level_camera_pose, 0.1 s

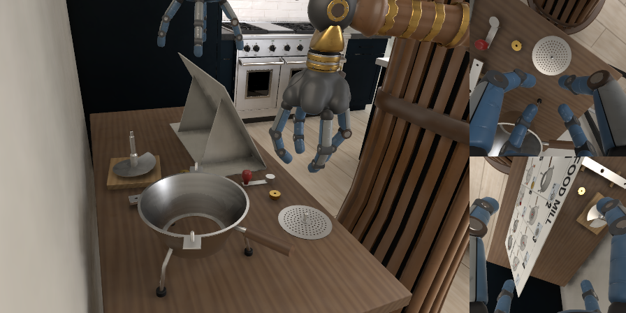R -86 168 993, 0 100 0, -100 0 -3, 195, tips 0 -110 179, 109 0 179, 0 109 179, -109 0 179. L 169 320 632, 0 100 0, 99 0 16, 58, tips 0 38 179, 40 0 179, 0 -40 179, -40 0 179. Camera 508, 3 47 88, 100 -6 0
R478542498500600500400500497195t500500500i500500500m500500500r500500500 L542580408500600500599500516058t500500500i500500500m500500500r500500500

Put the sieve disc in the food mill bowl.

L545586410500600500600500502047t500495500i494500500m500506500r506500500
